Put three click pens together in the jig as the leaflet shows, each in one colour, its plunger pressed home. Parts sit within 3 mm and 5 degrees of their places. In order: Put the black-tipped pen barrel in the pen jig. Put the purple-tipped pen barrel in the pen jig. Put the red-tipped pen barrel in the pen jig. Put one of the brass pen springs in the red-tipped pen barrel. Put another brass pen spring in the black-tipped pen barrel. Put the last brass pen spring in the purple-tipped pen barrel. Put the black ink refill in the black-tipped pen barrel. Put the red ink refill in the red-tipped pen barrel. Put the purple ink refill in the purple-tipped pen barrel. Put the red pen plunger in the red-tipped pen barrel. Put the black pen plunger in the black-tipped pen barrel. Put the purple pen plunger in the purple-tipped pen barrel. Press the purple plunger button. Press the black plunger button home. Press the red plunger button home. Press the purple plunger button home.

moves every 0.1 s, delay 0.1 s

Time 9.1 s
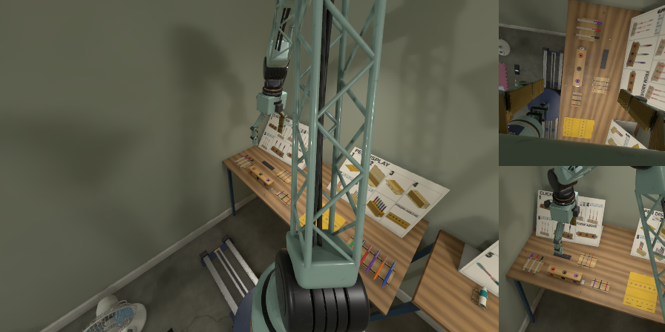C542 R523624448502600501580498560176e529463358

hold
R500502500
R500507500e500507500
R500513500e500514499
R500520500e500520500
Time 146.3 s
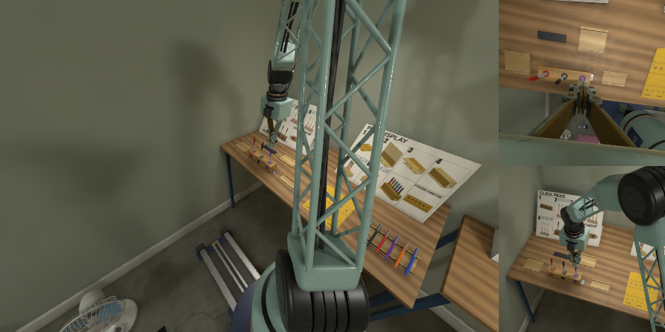C542 R530624438501600498560498420000e531459351

R482500522
R481500524
R483501522
R488502515
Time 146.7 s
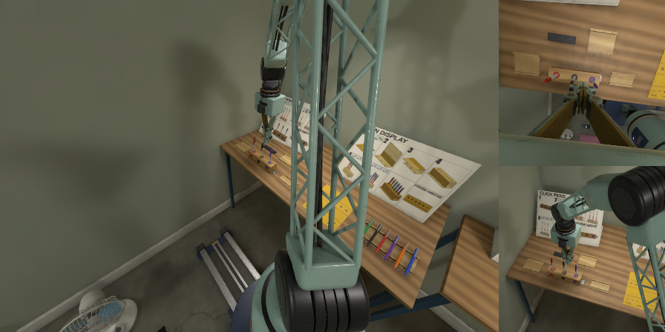C542 R523623447501600498560497420000e527462356

R494503508
R497502503
hold
R500501500
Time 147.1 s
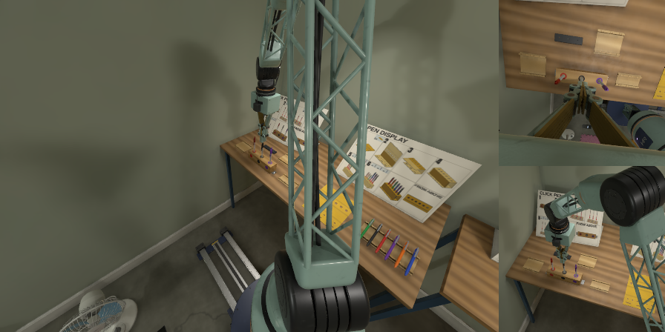C542 R520624451501600497560497420000e525464360

hold
hold
hold
R500501500
R500503500
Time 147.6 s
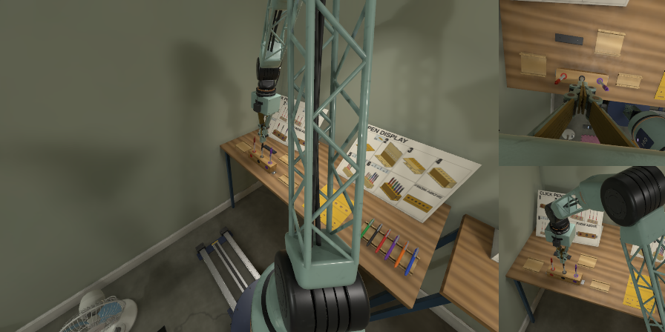C542 R520624451501600498560498420000e526464360

R500504500
R500505500
R500505500
R500505500
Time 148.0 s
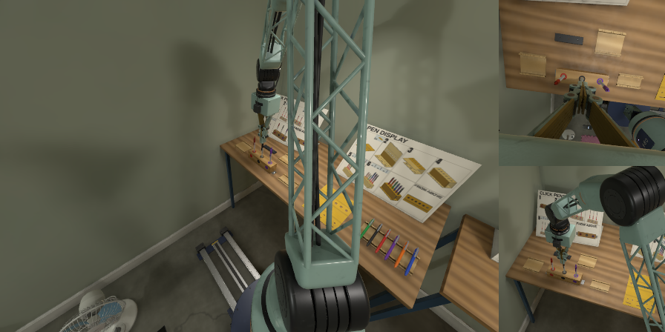C542 R520626451501600498560498420000e526464361

R500504500
R500503500
R500503500
hold
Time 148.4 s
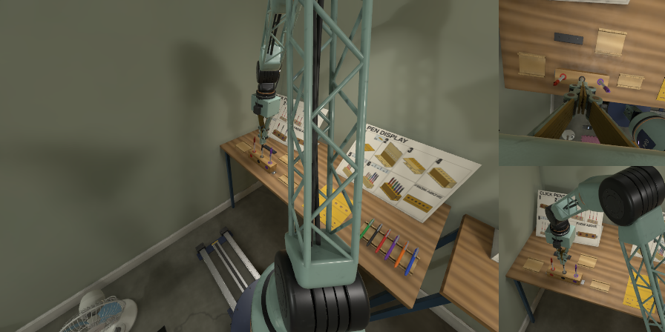C542 R520627451501600498560498420000e526465361

hold
hold
R500503500
R500504500
R500505500
R500506500
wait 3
R500504500
R500501500
R499499500
R499496500
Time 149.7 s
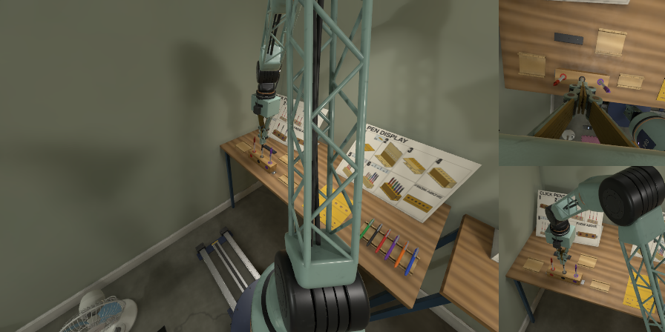C542 R520627451501600498560498420000e526465361

R499493500
R499492501
R497492504
R491495511
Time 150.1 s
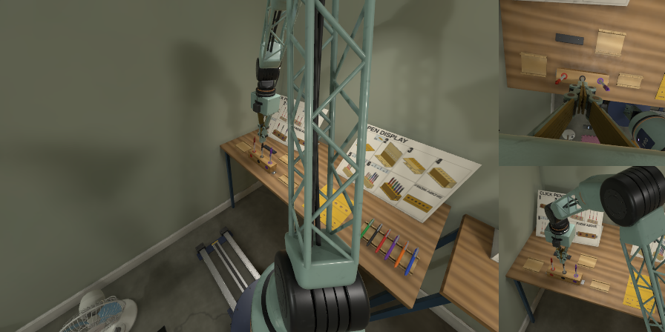C542 R519624452501600498560498420000e525464360

R486497518
R482500523
R482500523
R484501520
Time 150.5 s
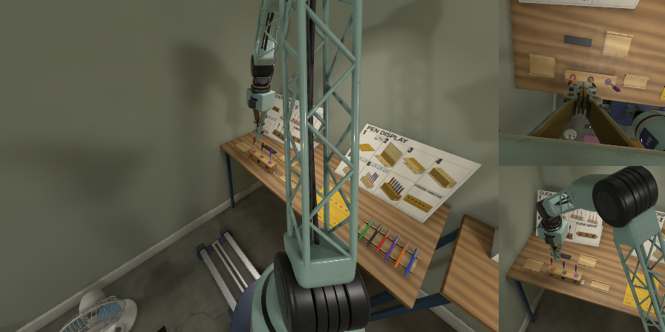C542 R513623460501600498560497420000e523467364

R488503516
R493503509
R497503503
hold
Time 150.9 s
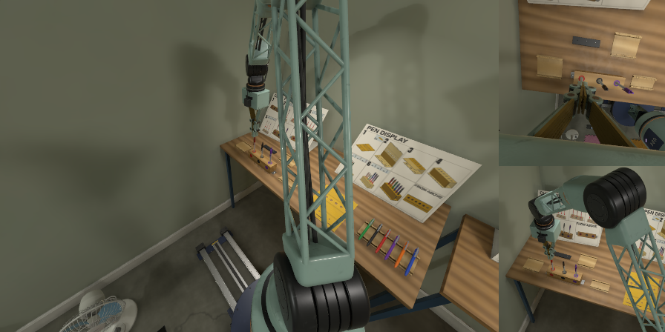C542 R508624465502600497560497420000e520470369

hold
hold
hold
R500501500
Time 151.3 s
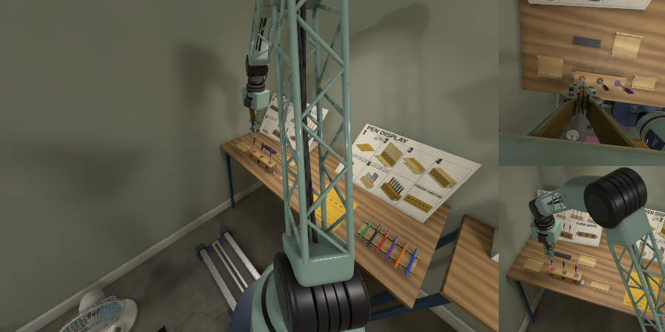C542 R508624465501600498560498420000e520470369

R500503499
R500504499
R500505500
R500505500
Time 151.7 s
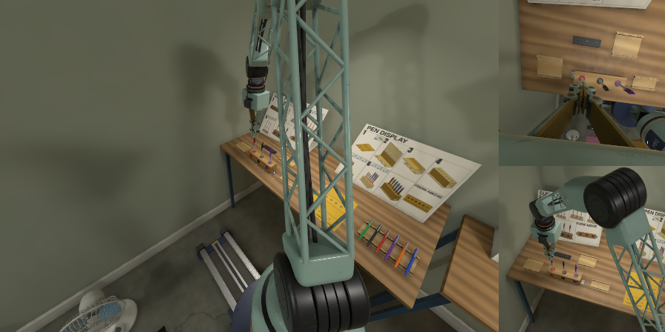C542 R508625465501600498560498420000e520470369

R500505500
R500504500
R500504500
R500503500
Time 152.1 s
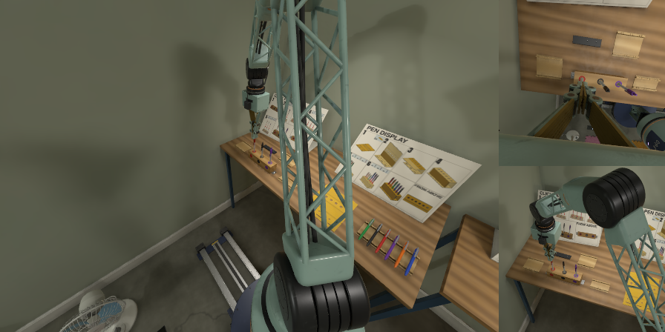C542 R508627465501600498560498420000e520471370

R500503500
R500504500
R500505500
hold
R500506499
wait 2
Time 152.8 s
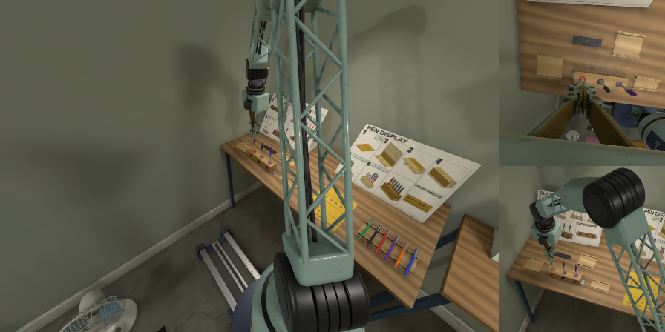C542 R508627465501600498560498420000e520471370

hold
R500505500
R500504500
R500501500
R500499500
R500496501
R500494501
R501493499
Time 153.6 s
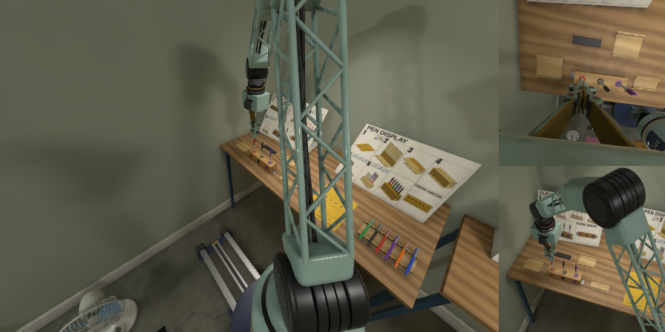C542 R508626465501600498560498420000e520471370

R502492497
R508493490
R515496482
R522499474
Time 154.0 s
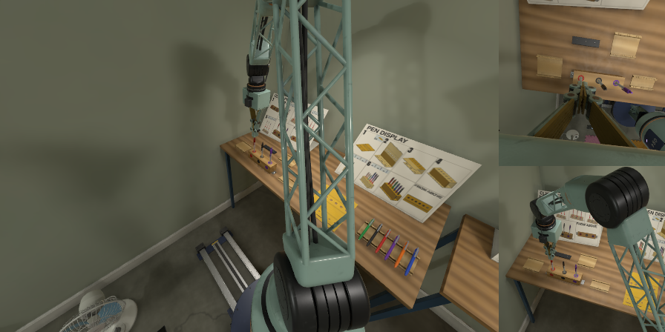C542 R510623463501600498560498420000e521469367

R525499469
R526500468
R526499468
R525500470
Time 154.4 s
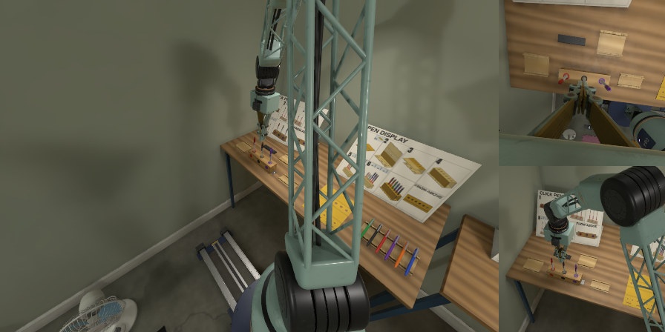C542 R520623451500600499560499420000e526463358

R523500472
R518501478
R512503486
R505503494
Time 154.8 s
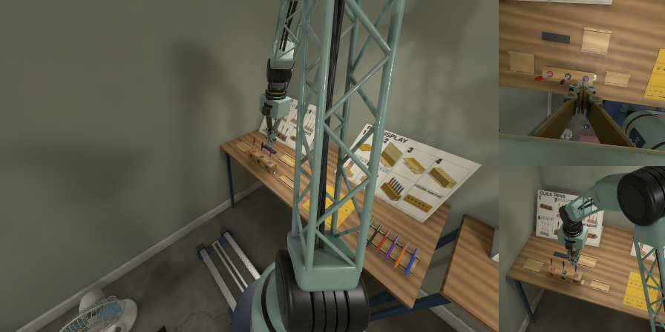C542 R529623439500600500560500420000e531459351

R501502498
hold
hold
hold
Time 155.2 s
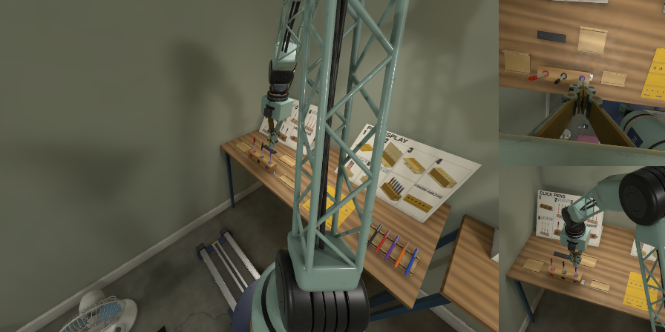C542 R531624438501600498560498420000e531458350

R500501501
R500503500
R500504500
R500504500
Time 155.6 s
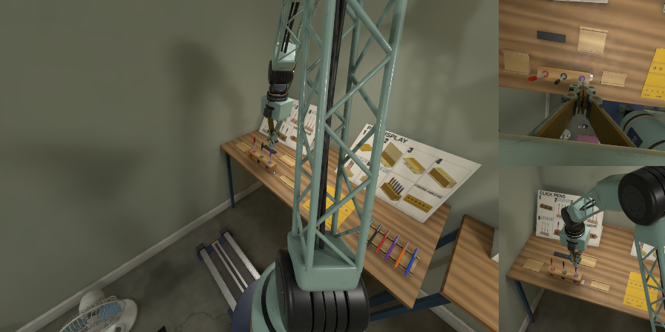C542 R531625438501600498560498420000e531459351

R500505500
R500506500
R499505500
R499504500
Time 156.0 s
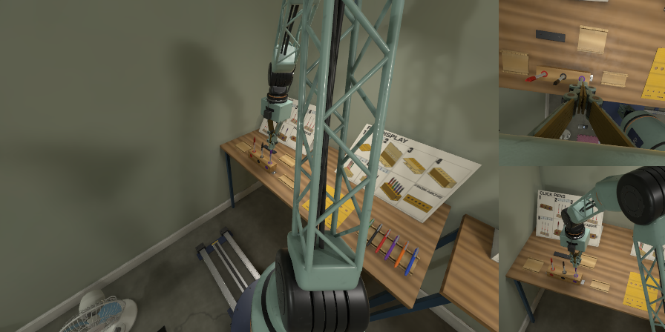C542 R531627438501600498560498420000e531459352

R500503500
R500504500
R500505500
R500506500
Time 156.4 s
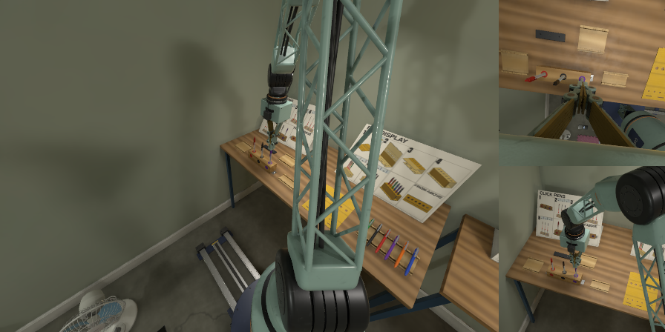C542 R530627438501600498560498420000e531460353

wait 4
R500504499
R500502499
R500500500
R500496500
R500492500
R500488500
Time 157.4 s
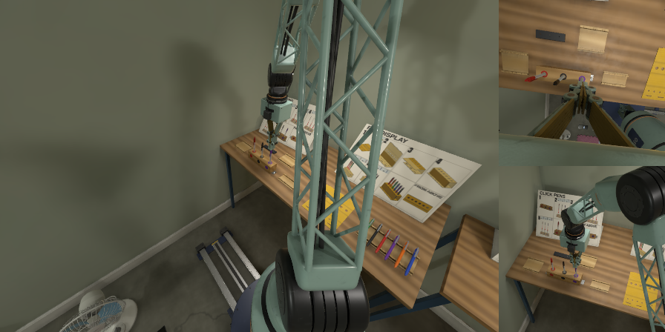C542 R530627438501600498560498420000e531459352

R499486500500500500540
R497482500501500498540
R494480500503500496540
R491478499505500494540
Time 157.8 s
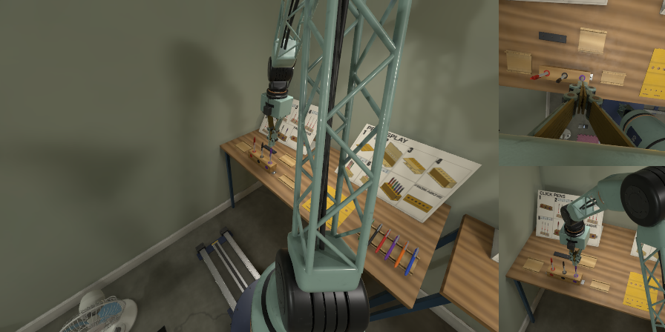C542 R530621438502600499560498420003e530457348

R489476499506500492540
R486475500507500491540
R486475501507500491540
R487476500507500491540
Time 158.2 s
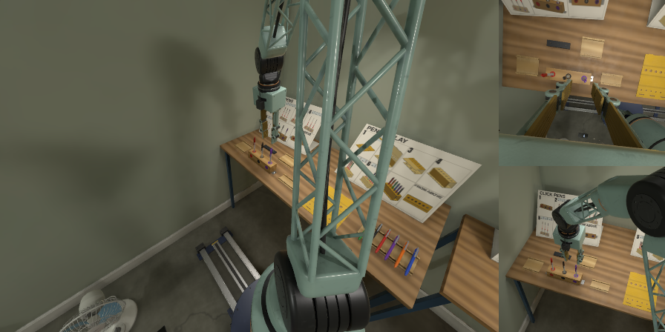C542 R525610437512599508560499420060e525452337

R489478499506500492540
R491484499504500494540
R495489500503500496540
R497495501501500498540
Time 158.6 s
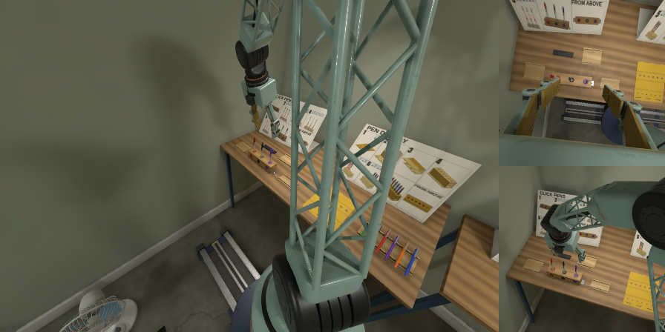C542 R520601437523596516560499420118e521449328

R500499500500500499540
R500501501500500500530
hold
hold
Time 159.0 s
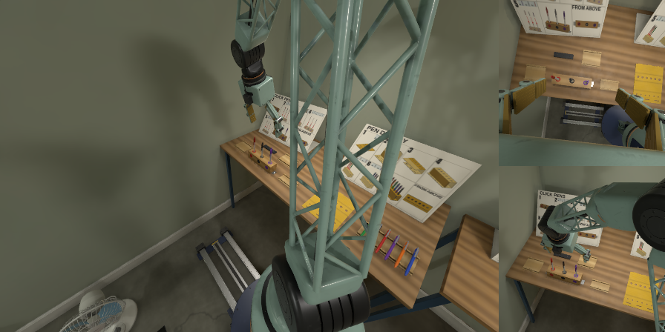C542 R520600437525595518560499420175e520449327

hold
hold
hold
hold
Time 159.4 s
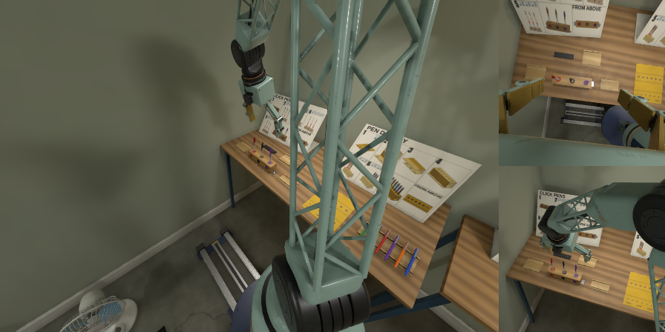C542 R519600437525595518560499420176e520449327

hold
hold
hold
hold
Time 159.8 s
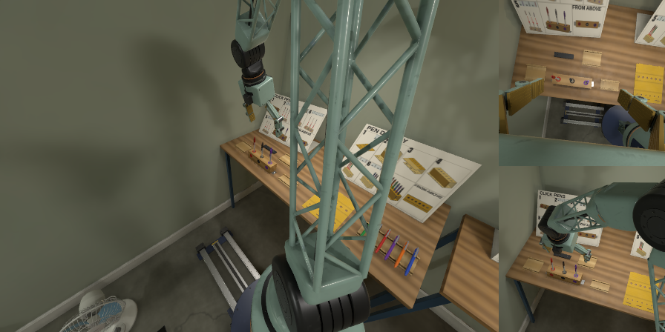C542 R519600437525595518560499420176e520449327

done
